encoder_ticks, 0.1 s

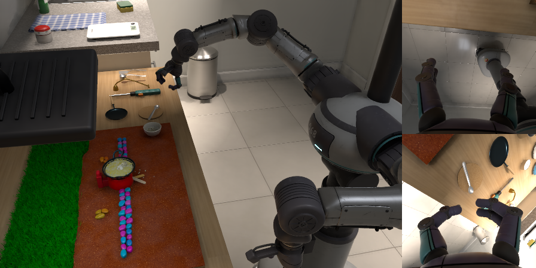R joints 137 38 19 68 -60 -56 44, 451 -382 101, 36 -25 -90, 73 -52 44, 17, tips 0 -15 84, 8 13 85, -8 14 85. L joints 143 55 37 82 118 89 -76, 348 342 106, 0 0 -100, 0 -100 0, 83, tips 0 50 96, 8 -49 97, -8 -49 97. Torso joints 200. Camera 551 658 646, -17 -80 -58, -98 20 0
3611,2480,2269,2824,1361,1413,2547,17,0,-15,84,8,13,85,-8,14,85,3676,2673,2469,2985,3388,3056,1178,83,0,50,96,8,-49,97,-8,-49,97,200

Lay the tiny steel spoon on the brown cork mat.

done
